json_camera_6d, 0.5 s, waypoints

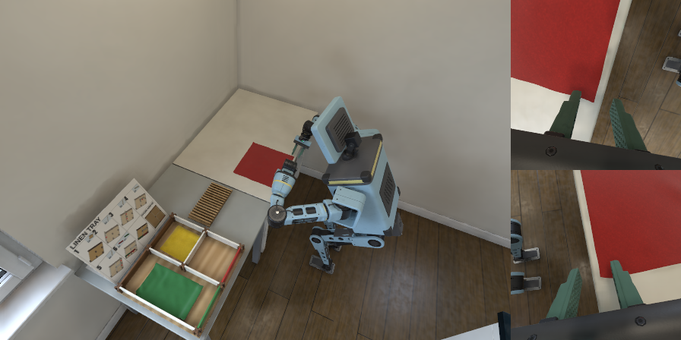R 276 -104 1874, -39 85 36, -89 -45 10, 38. L 149 99 1697, -20 57 80, 89 44 -10, 38. Base. Camera 2191, 4 -64 -77
{"right": {"position": [0.276, -0.104, 1.874], "rotation": [-0.249, 0.280, -0.927, -0.887, -0.450, 0.102], "gripper": 0.038}, "left": {"position": [0.149, 0.099, 1.697], "rotation": [0.412, -0.688, 0.597, 0.890, 0.445, -0.102], "gripper": 0.038}, "base": [0.000, 0.000, 0.000]}

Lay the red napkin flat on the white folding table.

{"right": {"position": [0.261, -0.122, 1.853], "rotation": [-0.302, 0.387, -0.871, -0.899, -0.420, 0.126], "gripper": 0.043}, "left": {"position": [0.135, 0.070, 1.682], "rotation": [0.412, -0.690, 0.595, 0.900, 0.411, -0.146], "gripper": 0.042}, "base": [0.000, 0.000, 0.000]}
